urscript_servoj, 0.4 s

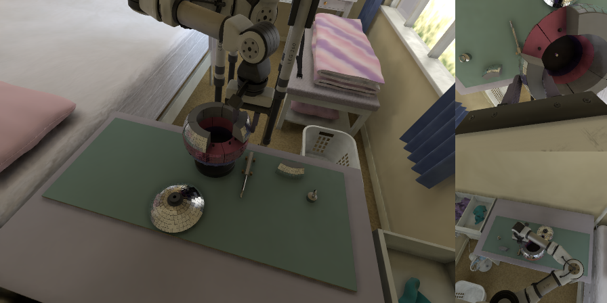R joints 55 100 -86 124 -79 88 70, 629 57 203, 0 0 -100, 0 -100 0, 40. Torso joints 647. Base. Camera 1069 97 604, -64 -12 -76, -26 96 7
servoj([0.9562, 1.7521, -1.4983, 2.1716, -1.3783, 1.5308, 1.2208])
rq_move(162)
set_torso([0.647])
set_base([0.000, 0.000, 0.0000])

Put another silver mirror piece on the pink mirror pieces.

servoj([0.9645, 1.7471, -1.5068, 2.1746, -1.3874, 1.5267, 1.2143])
rq_move(168)
set_base([0.000, 0.000, 0.0001])
